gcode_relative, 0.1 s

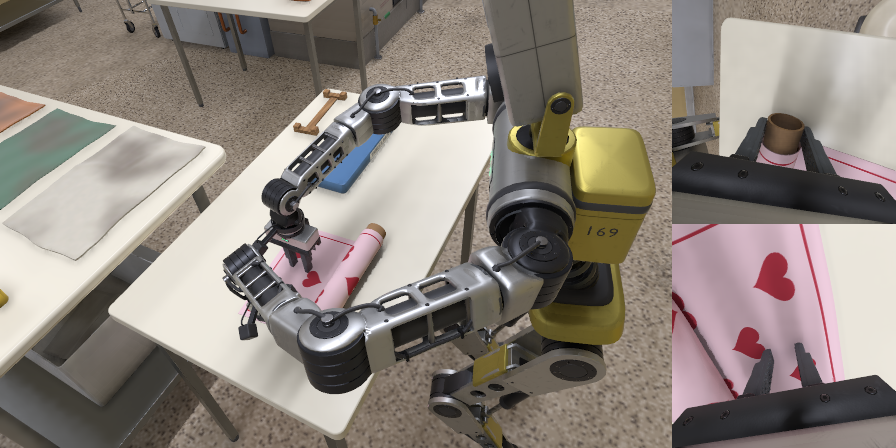R 499 57 833, 0 -1 -100, 96 -27 0, 30. L 427 253 852, -37 8 -93, 89 -24 -38, 47. Base. Camera 137 688 1668, 27 -65 -71, -96 -25 -13

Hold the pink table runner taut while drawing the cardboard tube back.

T2 G91 G1 X-0.5 Y0.1 Z1.2 A-0.2 B-1.7 C0.0 S39.4
